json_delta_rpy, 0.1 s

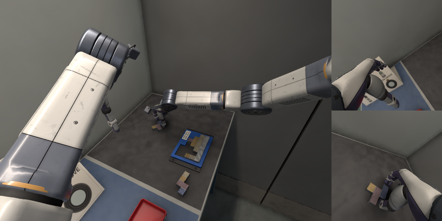R 665 -388 883, 0 0 -100, 81 -58 0, 51, tips 15 14 124, 23 80 125, 6 80 125, -10 41 65, -21 39 60. L 625 -21 1190, 0 0 -100, -100 0 0, 96, tips 15 12 123, 21 -106 124, 4 -106 125, -13 -107 122, -28 -104 102. Base. Camera 290 195 1481, 40 -69 -60, -89 -46 -6

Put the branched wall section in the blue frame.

{"right": {"grip": 0.45, "index": {"index_x": 0.0, "index_y": -1.1, "index_z": 0.0}, "middle": {"middle_x": 0.0, "middle_y": -1.2, "middle_z": 0.0}}}
